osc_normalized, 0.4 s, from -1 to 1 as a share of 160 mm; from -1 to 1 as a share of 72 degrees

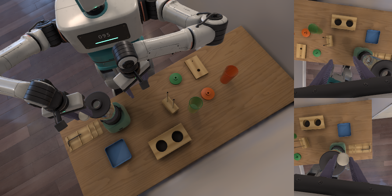R 431 -160 391, 0 0 -100, 4 -100 0, 44. L 370 83 376, 1 -1 -100, 53 -85 1, 74. Base. Camera 657 135 1067, -32 -4 -95, 22 97 -11

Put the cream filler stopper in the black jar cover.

[-0.282, 0.224, 0.016, -0.004, 0.002, 0.063, 0.46, -0.015, 0.242, -0.024, 0.000, 0.000, 0.000, -0.15, 0.000, 0.000, 0.000]
